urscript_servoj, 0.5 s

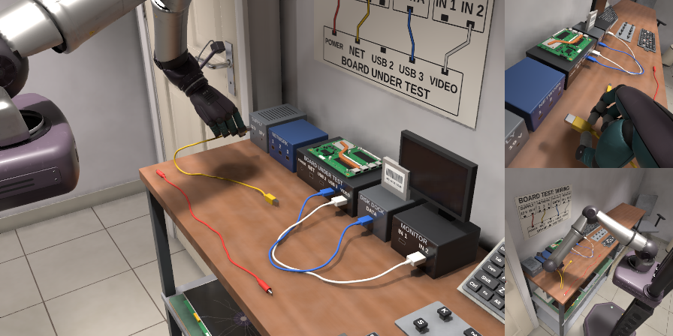R joints -14 72 40 83 93 -81 2, 549 219 86, 37 1 -93, 9 -100 2, 4, tips 19 33 107, 18 58 107, 7 46 63, -10 43 55, -22 43 51. Torso joints 852. Base. Camera 45 -872 637, 39 79 -47, 88 -47 -5
servoj([-0.2447, 1.2643, 0.6964, 1.4503, 1.6219, -1.4184, 0.0310])
rq_move(243)
set_thumb([0.019, 0.033, 0.107])
set_index([0.018, 0.058, 0.107])
set_middle([0.007, 0.046, 0.063])
set_ring([-0.010, 0.043, 0.055])
set_little([-0.022, 0.043, 0.051])
set_torso([0.852])
set_base([0.000, 0.000, 0.0000])

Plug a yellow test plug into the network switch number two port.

servoj([-0.2201, 1.4257, 0.6226, 1.2689, 1.5761, -1.3603, -0.0006])
rq_move(255)
set_thumb([0.019, 0.042, 0.102])
set_index([0.020, 0.047, 0.100])
set_little([-0.021, 0.042, 0.051])
set_base([0.000, 0.000, 0.0003])
